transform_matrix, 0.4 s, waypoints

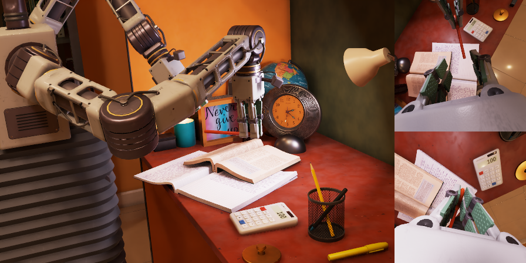R 545 -389 948, 1 0 -100, -74 -67 -1, 11. L 437 -255 1003, 40 -42 -81, -72 -69 1, 52. Camera 35 -1481 1318, 30 91 -29, 94 -34 -8
right matrix: 0.671 -0.741 0.007 0.545 -0.741 -0.671 0.004 -0.389 0.002 -0.008 -1.000 0.948; gripper: 0.011
left matrix: 0.568 -0.719 0.400 0.437 -0.583 -0.695 -0.422 -0.255 0.581 0.006 -0.814 1.003; gripper: 0.052

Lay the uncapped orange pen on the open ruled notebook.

right matrix: 0.680 -0.733 0.008 0.544 -0.733 -0.680 0.002 -0.389 0.004 -0.007 -1.000 0.949; gripper: 0.000
left matrix: 0.520 -0.746 0.416 0.441 -0.591 -0.666 -0.456 -0.265 0.617 -0.009 -0.787 1.014
